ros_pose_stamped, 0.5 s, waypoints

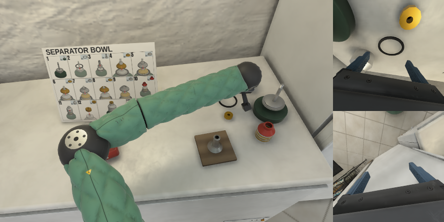R 692 -262 239, 0 0 -100, 0 100 0, 110. L 883 275 50, 49 11 -87, -21 98 0, 100. Camera 285 348 662, 59 21 -78, 24 -97 -8
right_pose: {position: {x: 0.6920, y: -0.2617, z: 0.2386}, orientation: {x: 0.000, y: -1.000, z: 0.000, w: 0.001}}
right_gripper: {position: 0.1100}
left_pose: {position: {x: 0.8829, y: 0.2750, z: 0.0499}, orientation: {x: -0.101, y: 0.961, z: 0.028, w: 0.256}}
left_gripper: {position: 0.0999}

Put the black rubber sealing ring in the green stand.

right_pose: {position: {x: 0.6921, y: -0.2617, z: 0.2386}, orientation: {x: 0.000, y: -1.000, z: 0.001, w: 0.001}}
left_pose: {position: {x: 0.8822, y: 0.2773, z: 0.0144}, orientation: {x: -0.100, y: 0.961, z: 0.028, w: 0.256}}
